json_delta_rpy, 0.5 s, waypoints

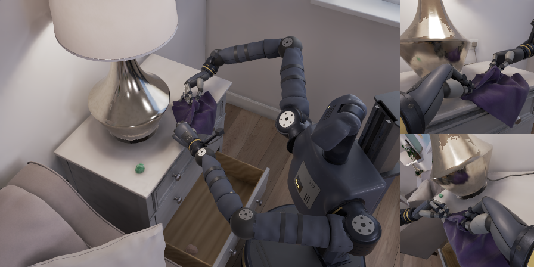R 354 -539 791, 22 84 -50, 97 -25 0, 0, tips 18 43 123, 26 52 126, 5 45 123, -15 60 121, -33 106 101. L 416 -430 769, -21 -75 -63, -61 60 -52, 0, tips 14 -42 126, 25 -48 125, 6 -52 127, -10 -43 56, -22 -42 51. Camera 692 661 2007, -19 -63 -75, -96 28 1

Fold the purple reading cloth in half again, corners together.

{"right": {"position": {"x": 0.0, "y": 0.1, "z": 0.0}, "rotation": {"roll": 0.0, "pitch": -0.1, "yaw": 0.1}, "grip": 0.01, "thumb": {"thumb_x": 1.3, "thumb_y": 29.0, "thumb_z": -15.7}, "index": {"index_x": -7.7, "index_y": -19.6, "index_z": -8.8}, "middle": {"middle_x": -0.9, "middle_y": -10.9, "middle_z": -7.2}, "ring": {"ring_x": 0.1, "ring_y": 0.4, "ring_z": 0.0}, "little": {"little_x": 0.1, "little_y": 0.7, "little_z": 0.2}}, "left": {"position": {"x": -14.6, "y": 0.2, "z": 14.0}, "rotation": {"roll": 0.1, "pitch": 3.0, "yaw": 0.9}, "thumb": {"thumb_x": 5.9, "thumb_y": -38.6, "thumb_z": -19.2}, "index": {"index_x": -7.6, "index_y": 17.0, "index_z": -8.7}, "middle": {"middle_x": -2.4, "middle_y": 21.7, "middle_z": -13.3}, "ring": {"ring_x": -0.5, "ring_y": 0.5, "ring_z": 0.1}, "little": {"little_x": 0.8, "little_y": 1.1, "little_z": 1.3}}}
